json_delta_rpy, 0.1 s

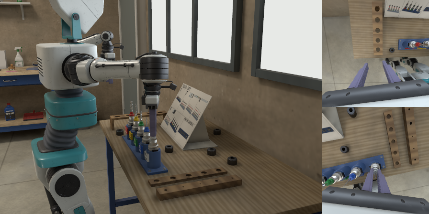R 329 -236 163, 0 0 -100, -50 -86 0, 14. L 350 409 294, 0 0 -100, -2 -100 0, 54. Base. Camera -201 -1365 580, 44 87 -24, 89 -45 -1

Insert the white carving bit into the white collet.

{"right": {"grip": 0.32}}
